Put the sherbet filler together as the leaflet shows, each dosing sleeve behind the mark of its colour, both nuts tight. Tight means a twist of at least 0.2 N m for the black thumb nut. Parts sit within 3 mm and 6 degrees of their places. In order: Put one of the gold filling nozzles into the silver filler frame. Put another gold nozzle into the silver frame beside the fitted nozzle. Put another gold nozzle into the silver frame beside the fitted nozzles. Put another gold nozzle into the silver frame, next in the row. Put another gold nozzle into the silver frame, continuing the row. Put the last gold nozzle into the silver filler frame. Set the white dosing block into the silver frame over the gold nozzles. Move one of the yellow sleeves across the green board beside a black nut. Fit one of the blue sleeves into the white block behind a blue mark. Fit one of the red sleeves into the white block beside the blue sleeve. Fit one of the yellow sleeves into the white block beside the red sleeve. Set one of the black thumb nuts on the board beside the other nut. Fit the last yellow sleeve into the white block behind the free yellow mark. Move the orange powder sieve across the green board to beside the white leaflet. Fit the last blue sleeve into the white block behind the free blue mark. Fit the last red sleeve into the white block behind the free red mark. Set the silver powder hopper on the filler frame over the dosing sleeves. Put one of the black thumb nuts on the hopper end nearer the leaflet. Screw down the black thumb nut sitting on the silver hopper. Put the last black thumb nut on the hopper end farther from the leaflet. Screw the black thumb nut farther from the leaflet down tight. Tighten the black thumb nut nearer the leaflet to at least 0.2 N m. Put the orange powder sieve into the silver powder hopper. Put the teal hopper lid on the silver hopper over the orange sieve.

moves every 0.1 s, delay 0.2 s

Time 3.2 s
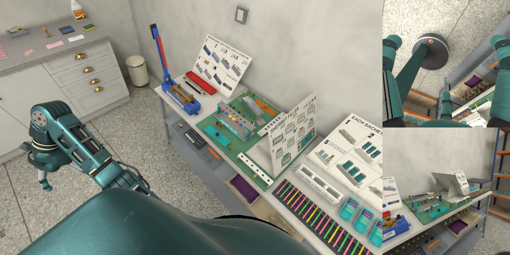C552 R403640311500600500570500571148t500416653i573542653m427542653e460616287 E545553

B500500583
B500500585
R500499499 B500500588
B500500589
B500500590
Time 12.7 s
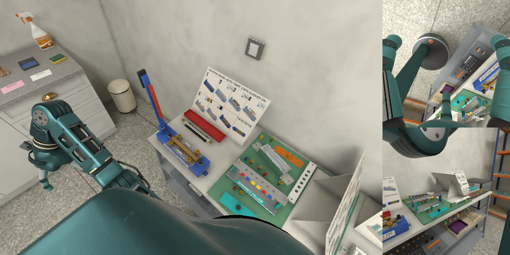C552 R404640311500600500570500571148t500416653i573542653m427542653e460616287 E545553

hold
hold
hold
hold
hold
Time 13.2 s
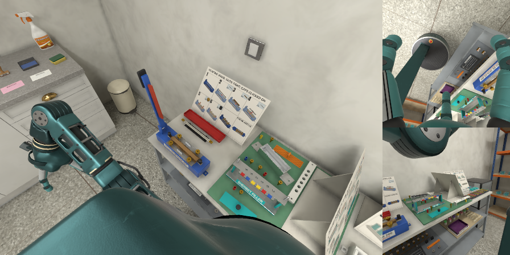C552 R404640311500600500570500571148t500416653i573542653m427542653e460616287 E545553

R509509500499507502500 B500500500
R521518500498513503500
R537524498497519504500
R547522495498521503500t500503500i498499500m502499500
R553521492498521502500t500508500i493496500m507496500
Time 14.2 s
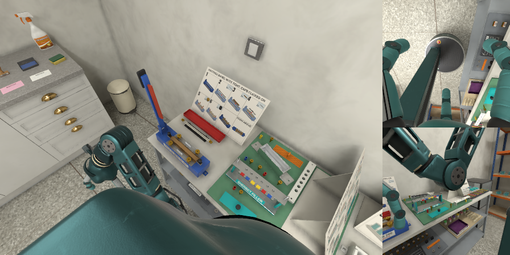C552 R436655307493600498595507531126t500429653i562536653m438536653e486639275 E545553

R557517490498517498500t500505500i491495500m509495500
R555517491499517497500t500507500i491495500m509495500
R554517491499517497500t500508500i490494500m510494500
R554517491499517497500t500509500i490494500m510494500
R555517491499517497500t500508500i490494500m510494500
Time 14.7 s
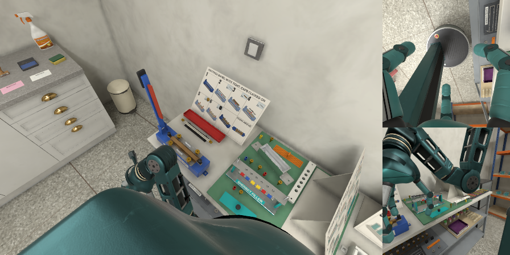C552 R465664302495600497600505500101t500437653i549528653m451528653e505648258 E545553

R555517491499518497500t500508500i490494500m510494500
R556517491499518497500t500508500i489494500m511494500
R557516491500518497500t500509500i489494500m511494500
R556517491500518497500t500512500i489494500m511494500
R556518491500518497500t500512500i489494500m511494500
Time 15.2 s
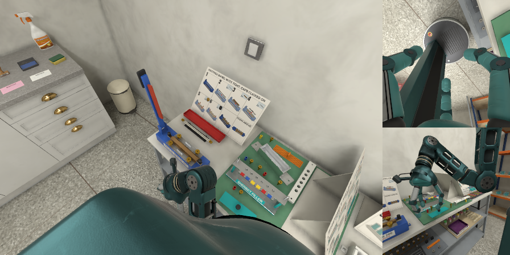C552 R493672297496600496595502469069t500450653i534520653m466520653e512649239 E545553

R556518491499518497500t500512500i495497500m505497500
R557518491499519497500t500513499i495497499m505497499
R557518489500519497500t500507499i498499499m502499499
R557519487500518497500t500507497i488493495m512493495
R556518485500517497500t500502500i499500500m501500500
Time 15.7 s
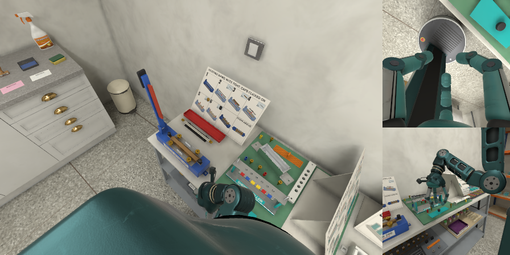C552 R522681292498600497579500439040t500468653i523513653m477513653e506648231 E545553

R555516484501517497500t500503501
R554515483501517497500
R554514483501516498500t500501500i500500501m500500501
R555514482501515499500t500510496i487493494m513493494
R555516483501514499500t500502500i501500500m499500500
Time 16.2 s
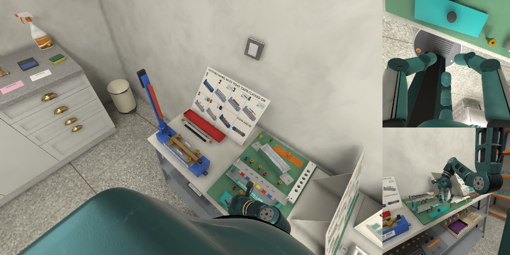C552 R550689284500600499557499418034t500473653i521512652m479512652e504648238 E545553

R548521485500512499500t500500501
R538525488500510499500
R522524493500506499500
R510519497
R502511499
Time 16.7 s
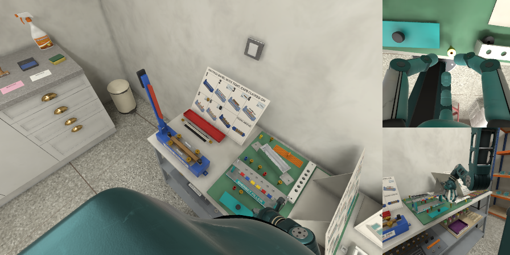C552 R572699277499600500537501407032t500475652i521512652m479512652e515649244 E545553

hold
hold
hold
R501505501
R502510501
R502513501
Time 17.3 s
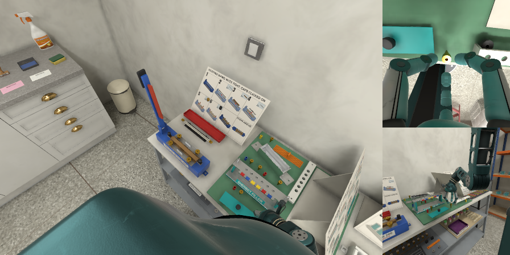C552 R574703276500600500537500407033t500475652i522513652m478513652e516649244 E545553

R501511500
R500507500
R500502500
hold
Rt500503500i498499500m502499500
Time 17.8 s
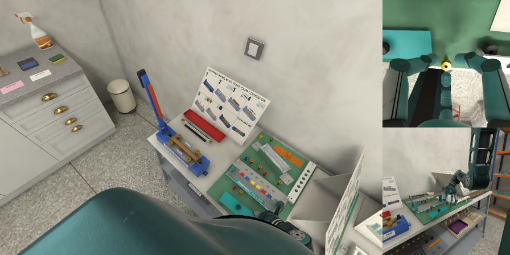C552 R574708276500600500537500407034t500475653i522513652m478513652e517649244 E545553

Rt500505500i496498500m504498500
Rt500505500
Rt500505500i496498500m504498500
Rt500505500i496498500m504498500
Rt500505500i496498500m504498500
Rt500505500i496498500m504498500
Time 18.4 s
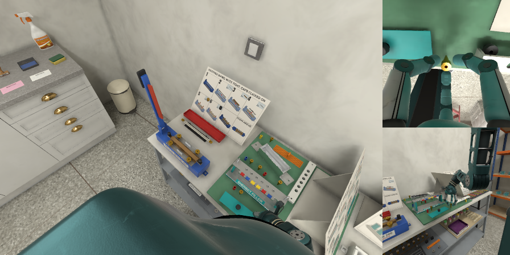C552 R574708276500600500537500407025t500480653i518511652m482510652e517649244 E545553

Rt500505500i496498500m504498500
Rt500505500i496498500m504498500
Rt500503498i496498498m504498498
Rt500506496i491495495m509495495
Rt500509494i486492491m514492491
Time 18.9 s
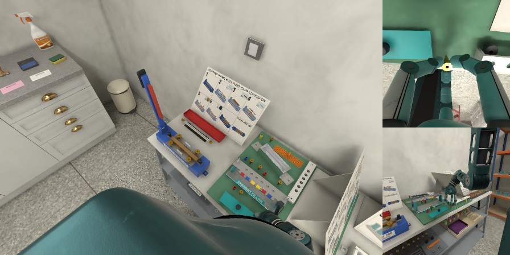C552 R574708276500600500537500407015t500486653i515508653m485508653e517649244 E545553

Rt500510495
hold
hold
R500491500t500508496
R501482501i487493493
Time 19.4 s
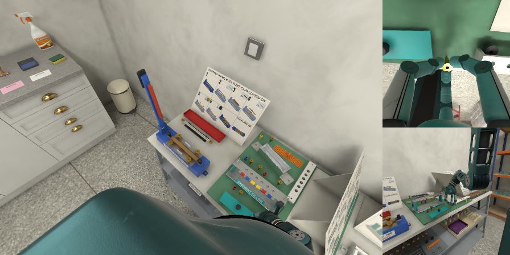C552 R574708276500600500537500407012t500488652i513508652m486508652e517649244 E545553

R501474507
R500471516
R498470530500499501500
R496472541500498501500
R495474548500498501500
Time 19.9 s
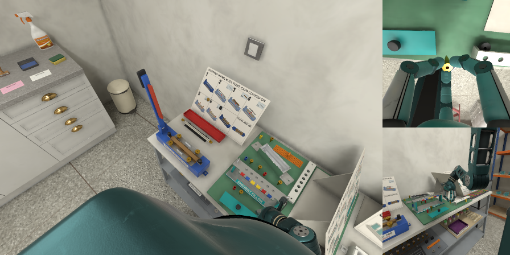C552 R575699279501600500537500407012t500488652i513508652m487508652e518649245 E545553

R494476549500498501500
R494478549
R494479549500498500500
R495481550
R496483551501498500500
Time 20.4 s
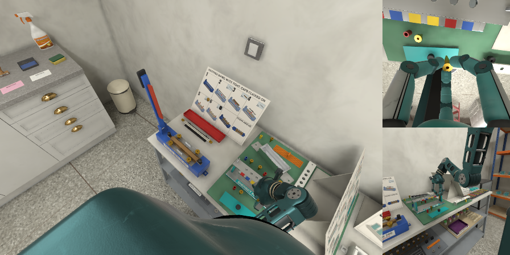C552 R572686302499600499540500408012t500488652i513508652m487508652e526647252 E545553

R497487551
R498492548501498500500
R498500539
R498508529
R498513515
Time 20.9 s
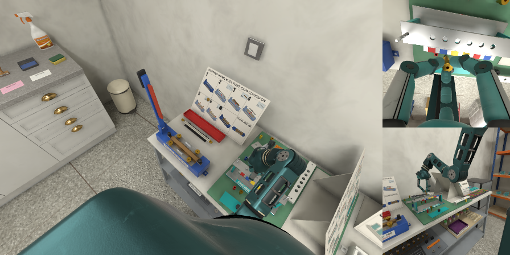C552 R569678328500600499542499409012t500488652i513508652m487508652e535642267 E545553

R499513506
R500509500i487494493m514493493
Ri486494492m514493492
Ri486494492m514493492
R500500500i486494492m514493492
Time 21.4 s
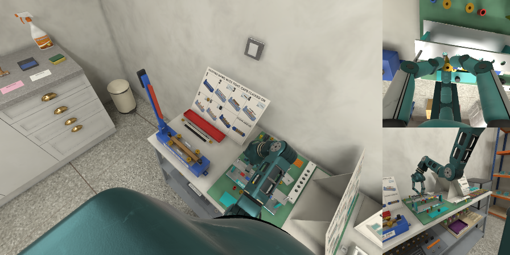C552 R569683336499600499543500410012t500488652i513508652m487508652e536641271 E545553

Ri486494492m514494492
R498504501498499498500i486494493m514494493
R496508502496499497500i486494493m514494493
R496513502496500498500i486494493m514494493
R498515501i486494492m514494492
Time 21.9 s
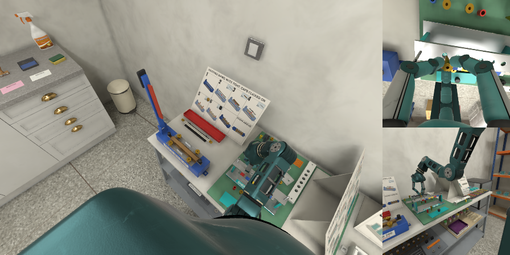C552 R569684336500600499543499410012t500488652i513508652m487508652e535641271 E545553

R500515500i486494492m514494492
R501513499i486494492m514494492
R501508499i486494493m514494493
Ri486494493m514494493
Ri486494493m514494493
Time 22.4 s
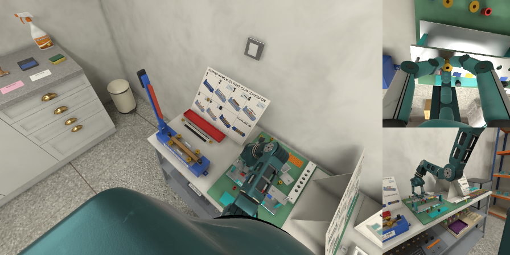C552 R568691337502600495543495410012t500488652i513508652m487508652e534641272 E545553

Ri486494493m514494493
Rt500506498i489496495m511495495
R500500500t500502499i496498498m504498498
R500499500t500499500i501500500m499500500
Rt500499500i501501500
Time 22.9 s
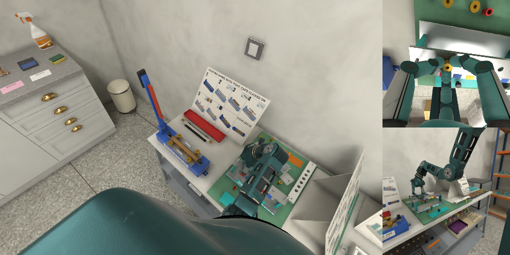C552 R568692337502600495543495410013t500488652i514508652m486508652e534641272 E545553

R500498501t500498500i501501500m499501500
Rt500498500i502501500m498501500
R500497500t500493500i504502500m496503500
R500491499i504502500
R500485499
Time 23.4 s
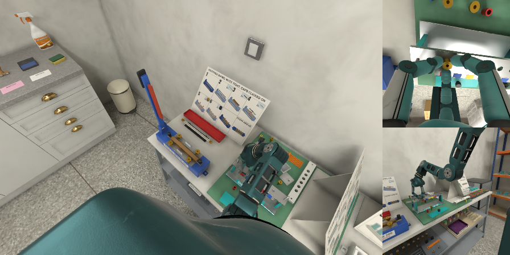C552 R568691337502600495543495410018t500485652i516509652m484509652e534641272 E545553

R500487500t500497500
hold
hold
hold
R497497491502501500500
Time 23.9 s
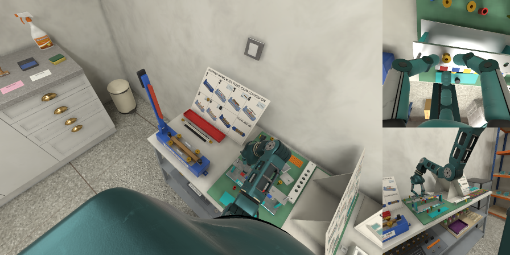C552 R568687337502600496543495410028t500478652i519511652m481511652e535641272 E545553

R493495482504502499500t500497500i503502500m497502500
R487495470506502498500
R484498464506503497500
R484506462506503497500
R487513466506503497500
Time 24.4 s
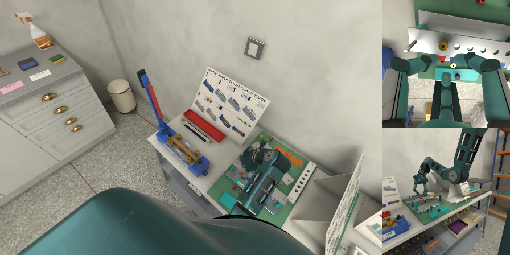C552 R564685328504600502541500409033t500475652i522513652m478512652e530644265 E545553

R492521474505502498500
R497525482504501498500
R501529489503501498500
R504531494
R504526498
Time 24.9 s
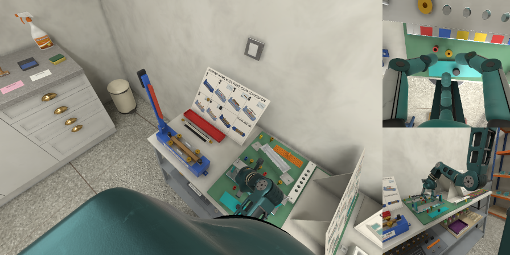C552 R560694315509599511538507408035t500475652i522513652m478513652e516649247 E545553

R502519500
R500510501
R500503500501500500500
R500500500
hold
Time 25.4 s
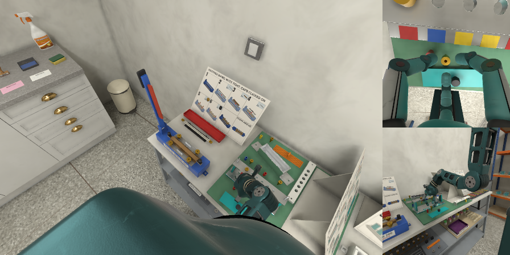C552 R561704314509599512537507407035t500475652i522513652m478513652e514649245 E545553

hold
R499505501
R499509501
R500511501500501500500
R501509501
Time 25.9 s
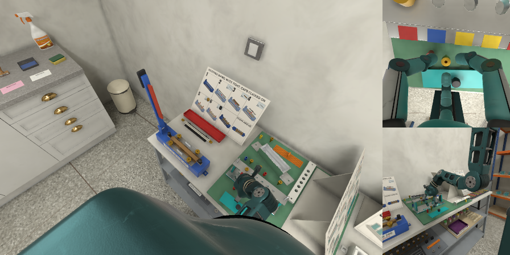C552 R561705314509599513537508407035t500475652i522513652m478513652e514649245 E545553

R500506501
hold
R500500500
Rt500502500i498499500m502499500
Rt500504500i496498500m504498500
hold
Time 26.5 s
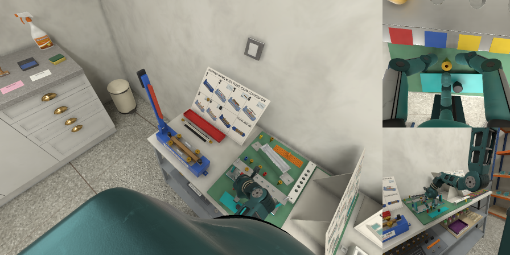C552 R561708315509599513536508407035t500475652i522513652m478513652e514649245 E545553

Rt500504500i496498500m504498500
Rt500504500i496498500m504497500
Rt500504500i496498500m504498500
Rt500504500i496498500m504497500
Rt500504500i496498500m504497500
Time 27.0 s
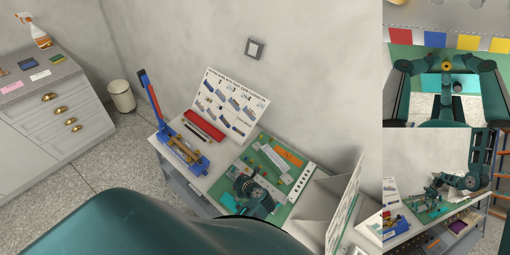C552 R561708315510599513536508407023t500481652i517510652m483510653e514649245 E545553

Rt500504500i496498500m504497500
Rt500504500i496498500m505497500
Rt500502499i496498498m504498498
Rt500506497i491495495m509495495
Rt500510494i486492491m514492491
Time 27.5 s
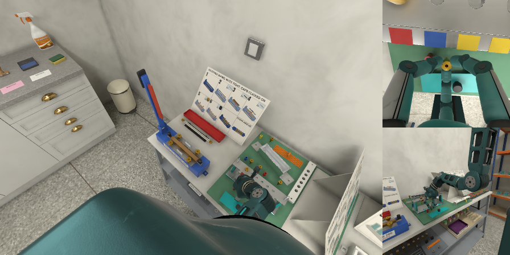C552 R561708315510599513536508407015t500485653i514508653m487508654e514649245 E545553

hold
hold
Ri488493493
hold
hold
R500492500
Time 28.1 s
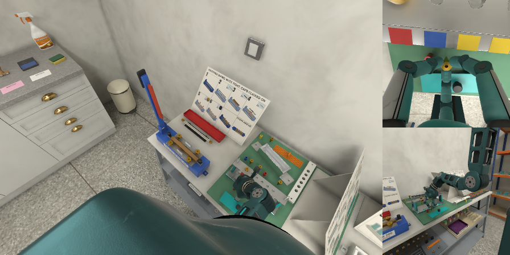C552 R561708314509599513536508407012t500486651i513507652m488507652e514649245 E545553

R499483499
R499474498499502500500
R499468499499505500500
R502460505498510502500
R505455512498515503500
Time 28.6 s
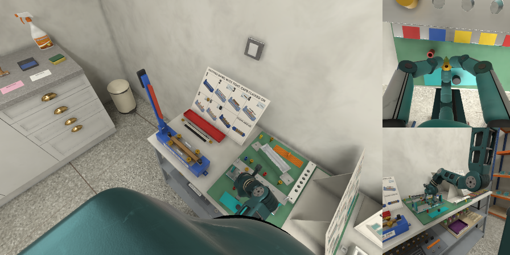C552 R561701314510599512534508406012t500486651i513507652m488507652e514649245 E545553

R511456519498519503500
R515463523498521503500
R519474528498521502500
R520485530499520501500
R518498526499516500500
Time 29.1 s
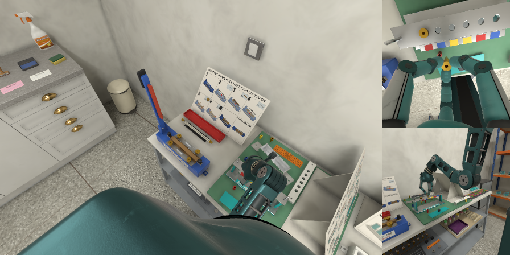C552 R566680322508600506505506400012t500486651i513507652m488507652e520648253 E545553

R514509518499511500500
R508514509500506500500
R503514502
R500509499
R500504499
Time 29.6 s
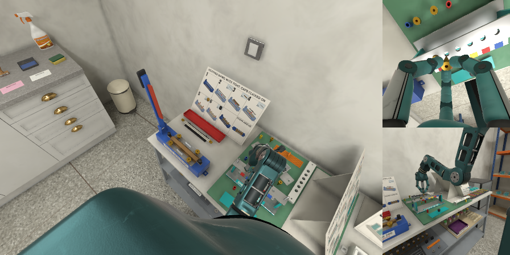C552 R573682332508600503484504401012t500486651i513507652m488507652e527645263 E545553

hold
hold
R500505501499500501500
R500510501
R500513501499500501500
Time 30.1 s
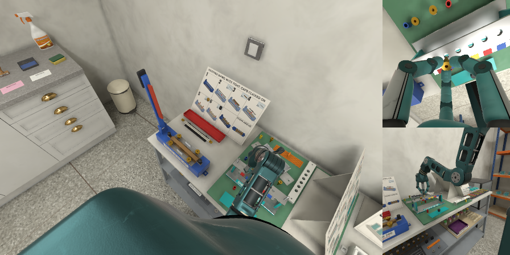C552 R573684331508600503484504401012t500486651i513507652m488507652e527646262 E545553

R500513501
R499512500
R499511500
R499507500
R500503500
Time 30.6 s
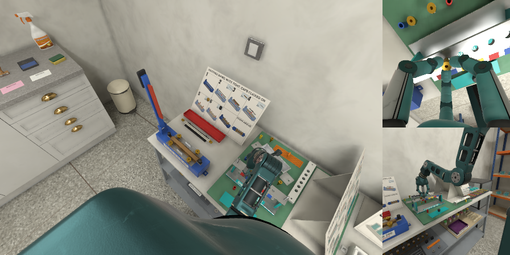C552 R572690332507600501484502401012t500486651i513507652m488507652e527646262 E545553

hold
hold
R500499501t500506497i491494495m510494494
Rt500502499i497498498m503498498
R500498500t500499500i501500500m499500500
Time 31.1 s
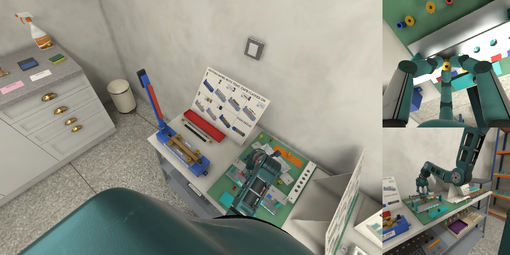C552 R573692332507600502484503401012t500486651i513507652m488507652e526646262 E545553

R500498500t500499500m499501500
Rt500498500i501501500m499501500
R501497499t500498500i502501500m498501500
R501490499t500495500i504502500m495503500
R500484500i504502500
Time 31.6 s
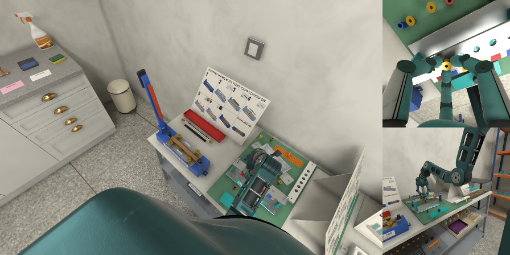C552 R573691332507600502484503401017t500483652i515508652m486508653e526646262 E545553

R500487500
Rt500498501
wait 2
E492501
E470505
E437510
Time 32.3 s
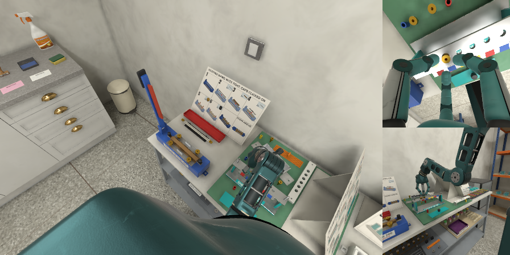C552 R573686331507600502484503401027t500478653i519511652m481511653e527646262 E545553

E403516
E377520
E364523
E366522
E385519
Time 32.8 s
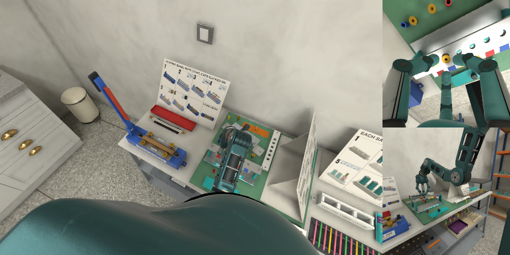C555 R538685349506600504517503401027t500478653i519511652m481511653e517645269 E526556

E417514
hold
hold
hold
hold
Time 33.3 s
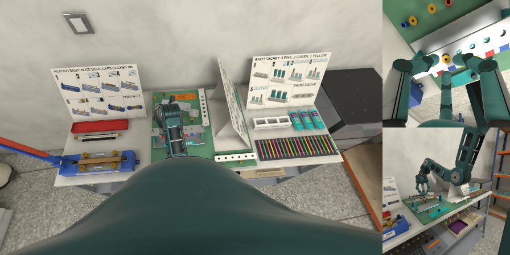C561 R472684352503600506566503425027t500478653i519511652m481511653e497644273 E494562

hold
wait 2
R499496511499500500500t500497500i503502501m497502500
R499493522497500501500
R499496534497499502500i503502500
R500504539497499502500
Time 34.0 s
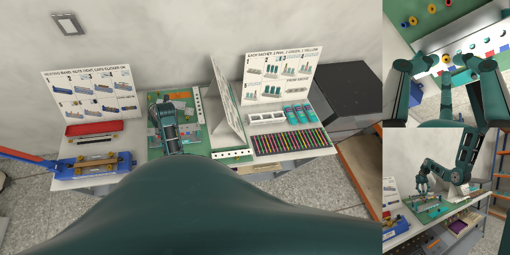C561 R469684352503600506568502427028t500477653i519511652m480511653e495643274 E493562

R501516539497500501500
R502526534498500501500
R502534524
R501535515
R501530507
